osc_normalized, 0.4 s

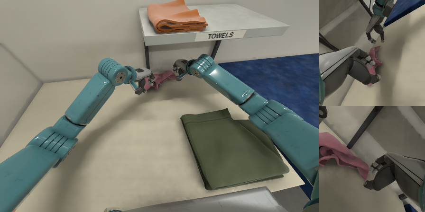R 700 -185 55, 31 5 -95, 94 14 32, 36, tips 15 21 124, 21 72 125, 4 73 125. L 607 -12 72, 16 -13 -98, -76 62 -21, 36, tips 15 -21 124, 21 -72 125, 4 -72 125. Base. Head -8 52. Camera 185 -10 456, 61 -8 -79, -14 -99 0

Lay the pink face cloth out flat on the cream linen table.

[0.053, 0.012, -0.011, -0.006, 0.008, -0.007, 0.24, 0.000, 0.000, 0.000, 0.000, 0.000, 0.000, 0.000, 0.000, 0.000, 0.013, -0.029, -0.010, 0.012, 0.012, -0.019, 0.25, 0.000, 0.000, 0.000, 0.000, 0.000, 0.000, 0.000, 0.000, 0.000, 0.000, 0.000, 0.000, 0.000, 0.000]
